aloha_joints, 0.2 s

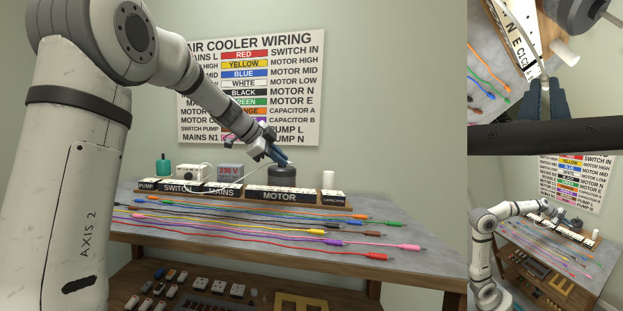R joints 6 10 94 -53 49 -55, 633 -199 143, 45 -65 -61, 80 -1 60, 10. Torso joints 200. Camera -55 -208 248, 97 22 -14, 22 -97 0
[0.112, 0.179, 1.649, -0.916, 0.854, -0.957, 0.09, 0.200]

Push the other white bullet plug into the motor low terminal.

[0.113, 0.143, 1.723, -1.034, 0.726, -0.728, 0.00, 0.200]
